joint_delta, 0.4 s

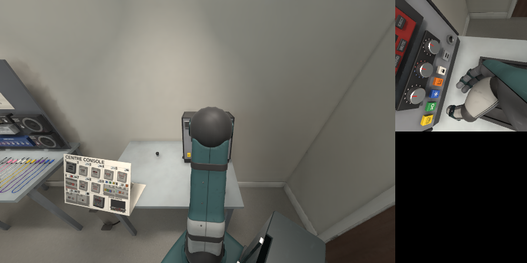R joints 55 16 135 -5 113, 360 -378 165, 82 -19 -54, -56 -49 -67, 40, tips 15 20 124, 21 74 125, 4 75 125. Torso joints 600. Base. Head -50 36. Camera -4 106 808, 52 -62 -58, -77 -64 0

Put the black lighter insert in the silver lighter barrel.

R426489475565302501t500500500i500500500m500500500 E499500
